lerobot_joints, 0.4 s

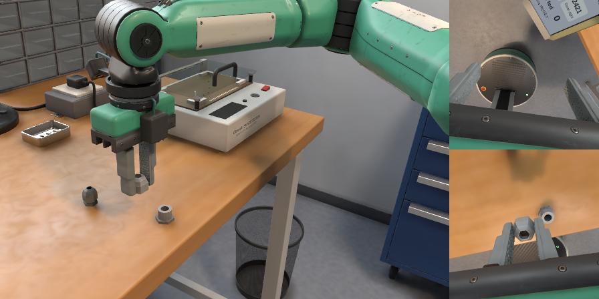R joints 42 95 -41 115 94 -90 -110, 420 -537 80, 0 -1 -100, -75 -66 1, 26. L joints 104 6 -75 76 -79 109 -106, 574 -62 280, 0 0 -100, 0 -100 0, 110. Torso joints 555. Camera 444 3 403, -24 -86 -45, -97 24 6
{"right_j1.pos": 42.4, "right_j2.pos": 95.2, "right_j3.pos": -41.2, "right_j4.pos": 114.9, "right_j5.pos": 93.6, "right_j6.pos": -89.8, "right_j7.pos": -109.8, "right_grip.pos": 24, "left_j1.pos": 104.4, "left_j2.pos": 5.8, "left_j3.pos": -75.5, "left_j4.pos": 76.3, "left_j5.pos": -79.3, "left_j6.pos": 108.5, "left_j7.pos": -105.9, "left_grip.pos": 100, "t1.pos": 555.2}

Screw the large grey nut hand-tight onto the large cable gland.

{"right_j1.pos": 43.0, "right_j2.pos": 103.1, "right_j3.pos": -46.6, "right_j4.pos": 118.3, "right_j5.pos": 96.6, "right_j6.pos": -83.0, "right_j7.pos": -149.3, "right_grip.pos": 1, "left_j1.pos": 104.3, "left_j2.pos": 5.7, "left_j3.pos": -75.5, "left_j4.pos": 76.2, "left_j5.pos": -79.4, "left_j6.pos": 108.5, "left_j7.pos": -105.9, "left_grip.pos": 100, "t1.pos": 555.8}
